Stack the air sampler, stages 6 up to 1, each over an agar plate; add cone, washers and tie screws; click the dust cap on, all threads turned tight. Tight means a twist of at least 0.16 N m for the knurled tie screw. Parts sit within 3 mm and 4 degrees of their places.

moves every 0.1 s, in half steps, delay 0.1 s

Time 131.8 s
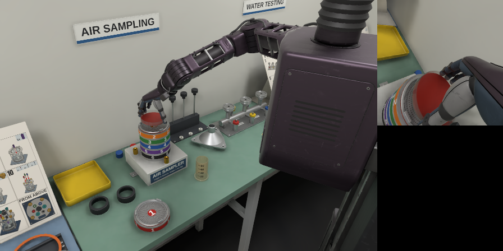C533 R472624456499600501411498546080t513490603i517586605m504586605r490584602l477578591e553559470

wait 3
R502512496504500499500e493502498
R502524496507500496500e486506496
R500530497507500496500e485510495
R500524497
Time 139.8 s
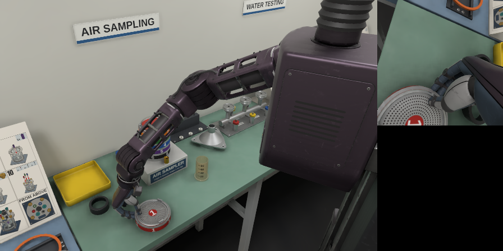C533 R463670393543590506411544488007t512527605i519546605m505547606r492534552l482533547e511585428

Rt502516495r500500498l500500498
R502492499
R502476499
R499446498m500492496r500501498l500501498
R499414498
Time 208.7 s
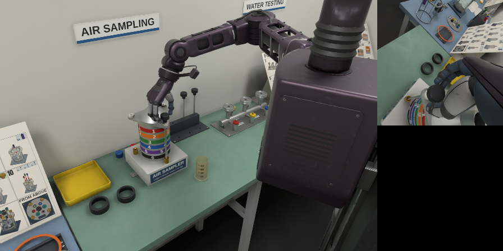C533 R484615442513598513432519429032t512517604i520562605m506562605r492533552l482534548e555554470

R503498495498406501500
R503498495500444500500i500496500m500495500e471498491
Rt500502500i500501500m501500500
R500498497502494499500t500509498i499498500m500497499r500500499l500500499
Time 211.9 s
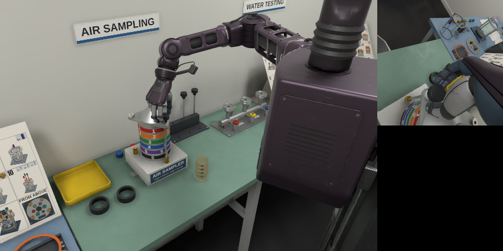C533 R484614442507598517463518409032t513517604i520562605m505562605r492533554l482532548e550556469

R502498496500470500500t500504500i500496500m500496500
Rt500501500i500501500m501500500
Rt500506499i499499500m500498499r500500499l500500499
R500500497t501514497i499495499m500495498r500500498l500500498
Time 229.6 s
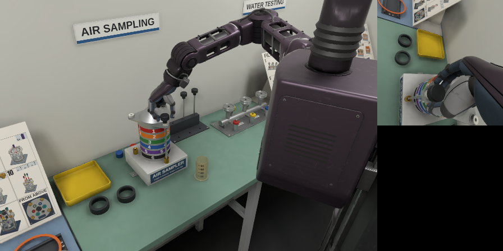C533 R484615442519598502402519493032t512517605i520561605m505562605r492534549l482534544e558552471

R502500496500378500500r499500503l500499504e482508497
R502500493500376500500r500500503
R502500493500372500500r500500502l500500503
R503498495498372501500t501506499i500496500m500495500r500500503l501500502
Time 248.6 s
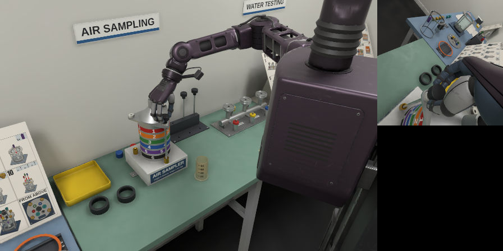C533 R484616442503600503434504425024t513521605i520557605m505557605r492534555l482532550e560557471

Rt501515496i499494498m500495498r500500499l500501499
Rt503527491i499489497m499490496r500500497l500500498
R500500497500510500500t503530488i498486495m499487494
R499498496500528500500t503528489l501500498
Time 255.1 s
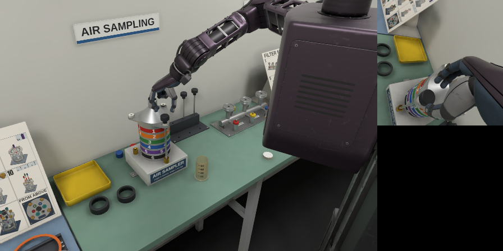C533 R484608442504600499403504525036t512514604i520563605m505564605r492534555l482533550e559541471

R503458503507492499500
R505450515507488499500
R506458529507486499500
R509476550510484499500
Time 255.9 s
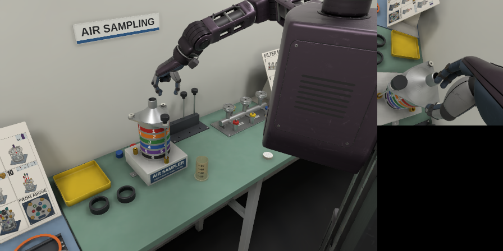C533 R486600457504599511400503508036t513514604i520563605m505564605r492534555l482533550e569536472

R527542627521466503500e534506497
R526540625522466505500
R526538623522468505500
R525538618521470506500
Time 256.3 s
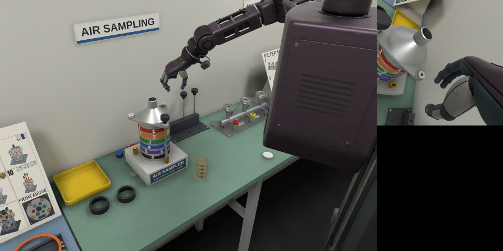C533 R491608482498597524401501486036t513514604i520563605m505564605r492534555l482533550e575537472

R524536614521470506500
R523540610519470507500e493574495
R522542602516470507500e484584490
R521546580514476507500e472572489
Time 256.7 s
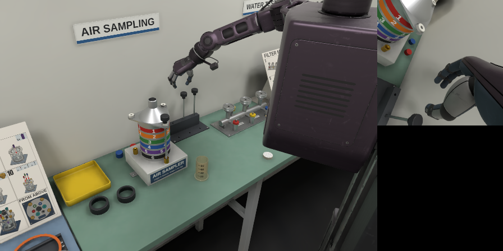C533 R496616506489593535406501467036t513514604i520563605m505564605r492534555l482533550e574545472

R512542545511484506500
R504532517508492503500
hold
R502502499
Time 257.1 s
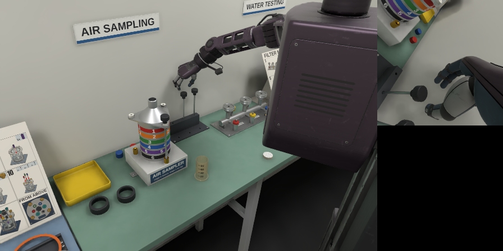C533 R498624517480590539410500456036t513514604i520563605m505564605r492534555l482533550e570556470

hold
hold
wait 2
R497496497
hold
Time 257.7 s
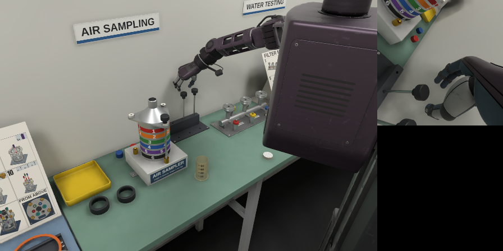C533 R498625518480590540410500456036t513514604i520563605m505564605r492534555l482533550e570557470

hold
hold
R499518496
R499536493499498498500
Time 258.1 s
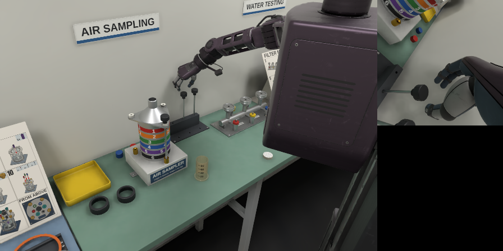C533 R498624518480590540410500456036t513514604i520563605m505564605r492534555l482533550e569557470

R498540494
R500532497
R500518497
hold
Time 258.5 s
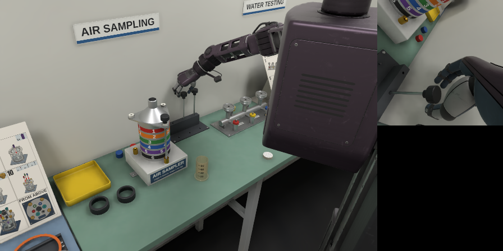C533 R498632517481590539411500455036t513514604i520563605m505564605r492534555l482533550e566562468

hold
Rt500505500i500495500m500495500
hold
Ri500495500m500495500
Rt500503500i500495500m500495500
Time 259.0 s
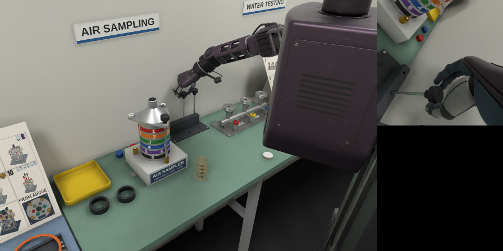C533 R498632517481590539411500455029t513518604i520560605m505560605r492534555l482533550e565562468

Rt500503500i500495500m500495500
Ri500495500m500495500
Rt500499500i500499500m501500500
Rt501508499i499496499m500498499r500500499l500500499
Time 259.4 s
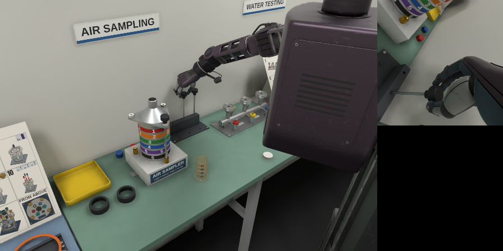C533 R498632517481590539411500455023t513519604i520555606m505555605r492534555l482533550e565562468

Rt501517496i499493498m500494497r500500498l500500498
Rt502522494i498490497m499491496r500500497l501500498
Rt502520494l501501498
Rt502521494i498488496m500489496r500500498l501501498
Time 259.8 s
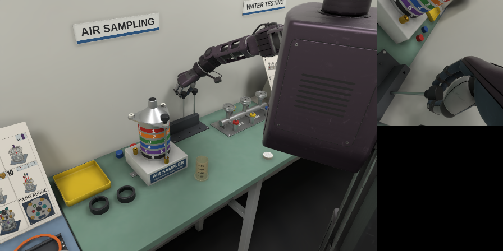C533 R498632517481590539411500455021t513521604i520555606m505555605r492534554l482533548e565562468

Rt502520494r500500498l500500498
Rr500500498l500500498
hold
Rt502521493m499490496r500500498l500500498
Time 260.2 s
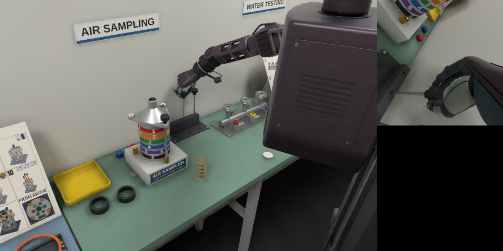C533 R498632517481590539411500455021t513521604i520554605m506554605r492534551l482533546e565562468

R500490497
R500476497
R500450497r500501498l500501499
R500422497
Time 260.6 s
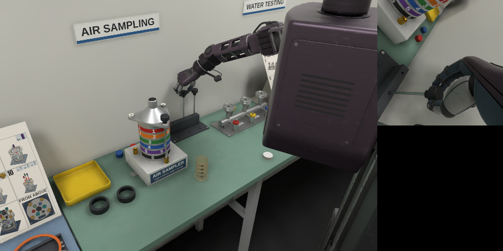C533 R498630517481590539411500455020t513521604i520554605m505555605r492534549l482533544e566561469

R499408490500502500500e536440514
R496410480500504500500e536440511
R486412462498506501500r499501499l500501499
R477412443498508501500
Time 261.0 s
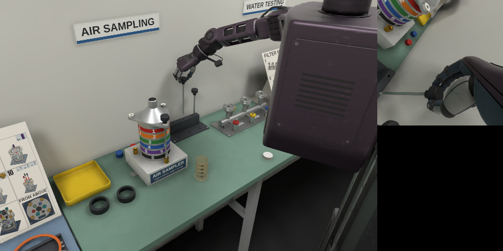C533 R497613515482590539410500457020t513521604i520554605m505555605r492534548l482534543e573551471

R470412425498508501500
R467412415498508501500
R466414411497508500500
R466414411497510500500
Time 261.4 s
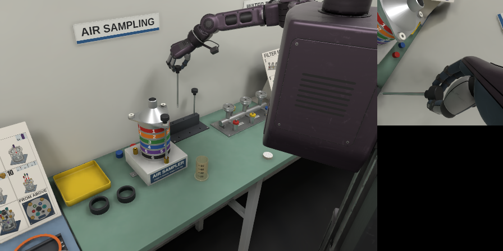C533 R491596501483590540408499461020t513521604i520554605m505555605r491535547l482535543e579542472

R464416412497510500500
R464416412498510501500
R464420412498508501500e474470501
R465428417500508500500e472466501
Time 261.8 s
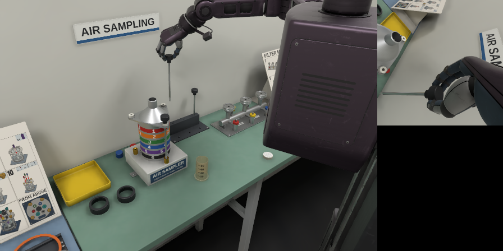C533 R485580484485590540405499467020t513521604i520554605m505555605r491535547l482535543e579536472

R473452431500506500500
R484484453497504500500
R493504477497502500500
R498506491
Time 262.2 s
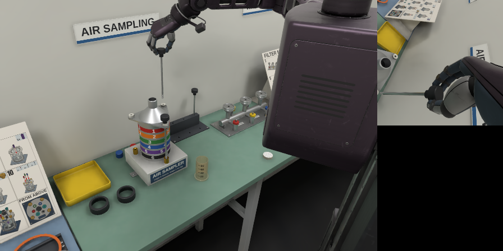C533 R480572473487591540404499471020t513521604i520554605m505555605r491535547l482535543e574532472

hold
hold
hold
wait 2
R500500497
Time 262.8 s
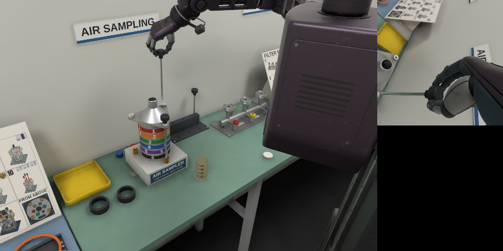C533 R480573473487591540404499471020t513521604i520554605m505555605r491535547l482535543e573532472

R500502497
hold
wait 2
R502504499
R503510500
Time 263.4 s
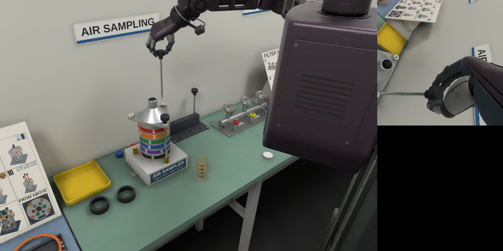C533 R480573473487591540404499471020t513521604i520554605m505555605r491535547l482535543e573532472

R504514502
R503512500
R502512499
R500512497
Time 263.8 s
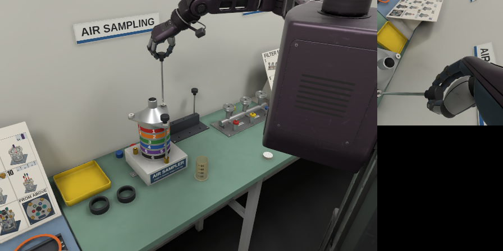C533 R480576473487591540404499471020t513521604i520554605m505555605r491535547l482535543e574533472

R500512497
R500510497
R500506497
hold
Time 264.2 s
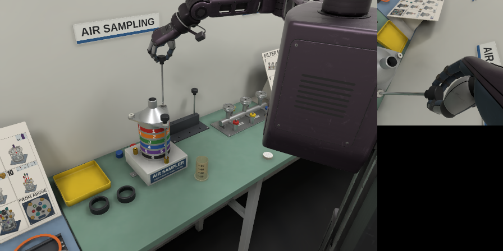C533 R480578473487591540404499471020t513521604i520554605m505555605r491535547l482535543e574534472

hold
hold
R500506497
R500514497
R500520497
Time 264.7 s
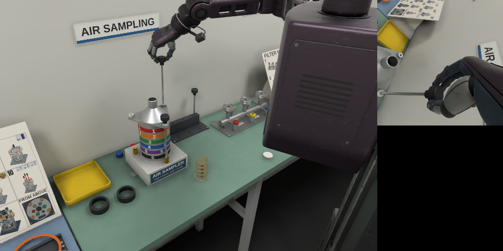C533 R480579473487591540404499471020t513521604i520554605m505555605r491535547l482535543e574534472

R500522497
R500534497
R500550497
R500568497
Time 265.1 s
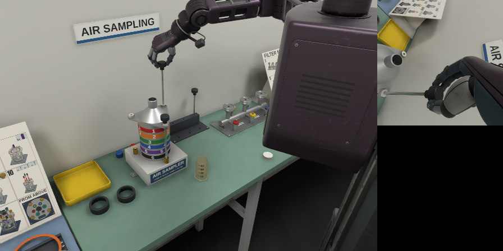C533 R480584473487591540404499471020t513521604i520554605m505555605r491535547l482535543e573536472

R500578497
R500582497
R500580497
R500570497500500500500
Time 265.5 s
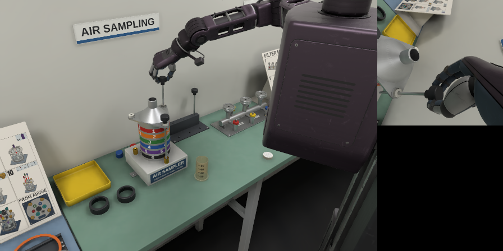C533 R480599473487591540404499471020t513521604i520554605m505555605r491535547l482535543e571541472

R502558496
R500534494
hold
R500500497
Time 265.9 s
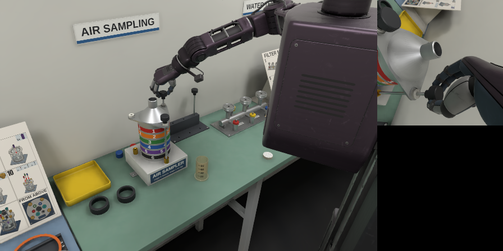C533 R480611473487591539404499471020t513521604i520554605m505555605r491535547l482535543e569546472

hold
hold
R500500497
R500504497
R500510497e497500500
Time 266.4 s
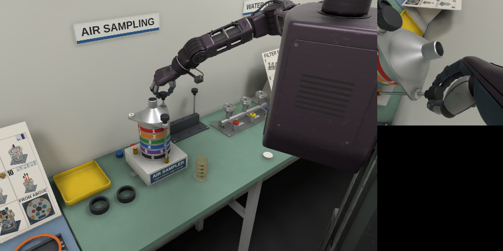C533 R480611473487591539404499471020t513521604i520554605m505555605r491535547l482535543e569546472

R500514497e494500500
R500516497
R500518497
hold
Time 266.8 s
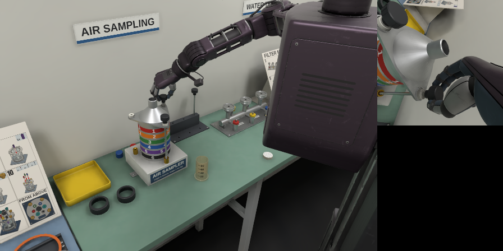C533 R480614473487591540404499471020t513521604i520554605m505555605r491535547l482535543e568547472

hold
R503504500
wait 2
Rt501510497i499494498m500494498
Rt500499500i500499500m500499500
Rt500498500i500502500m500502500
Rt500496500i500504500m500504500
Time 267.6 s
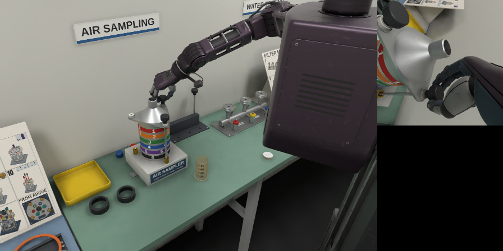C533 R480614473487591540404498471022t512521604i520556605m505556605r491535547l482535543e568547472

Rt500495500i500507500m500506500r500500501l500500501
Rt500497501i499506500m500506500r500499505l501497503
Ri499503500m500503500r500499504l500499503
Rl501499505
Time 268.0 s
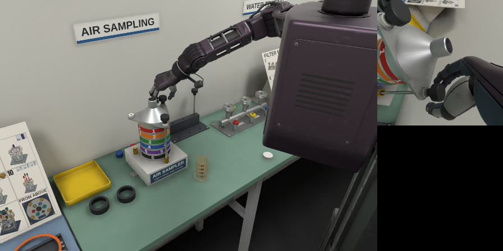C533 R480615473487591539404499471033t512516604i520562606m505562605r491535548l482535544e568547472

R497500497495496494500i500499500r500500502
R497498500486488483500l501499503
R495496504476482476500r500500502l500499502
R494492505471478469500r500500502l500500501e461484497
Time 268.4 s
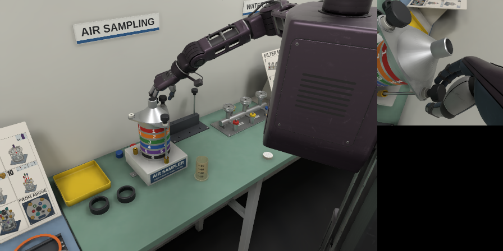C533 R480615473490593535405502468033t512516605i520563606m505563605r491534552l482533548e566545472

R493494504465472459500l500500501
R493494498462466456500r500500502
R492494494472474471500
hold
